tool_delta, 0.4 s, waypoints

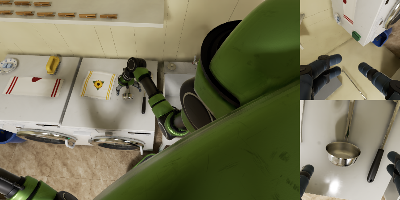R -131 834 477, 1 100 -1, 97 -1 26, 122, tips 0 -70 146, 12 69 147, -12 69 147. L -655 562 130, -64 52 57, -3 72 -69, 27, tips 0 23 145, 12 -22 147, -12 -22 147. Camera 1251, 0 90 44, 100 0 0

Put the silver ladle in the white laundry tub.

R506484499502501509499t500500500i500500500m500500500 L500500500500500500501t500500500i500500500m500500500
